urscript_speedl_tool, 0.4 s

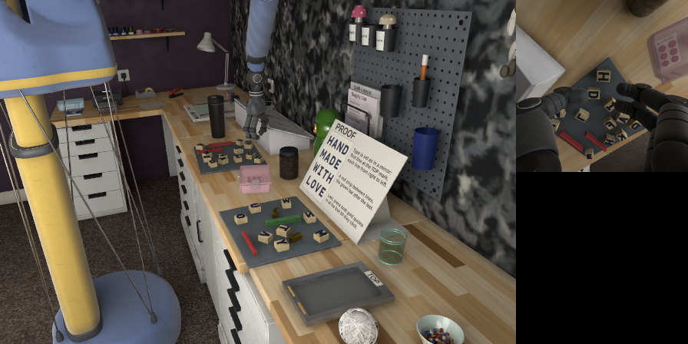R -23 593 1694, 0 100 -1, -46 -1 -89, 41, tips 0 -32 159, 15 31 160, -15 31 160. Base. Camera 1460, -2 41 91, 100 4 0

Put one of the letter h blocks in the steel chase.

speedl(in_tool([-0.007, 0.015, 0.164, 0.00, 0.00, 0.00]), a=5)
rq_move(187)
set_thumb([0.000, 0.000, 0.000])
set_index([0.000, 0.000, 0.000])
set_middle([0.000, 0.000, 0.000])
set_base([0.000, 0.000, 0.000])
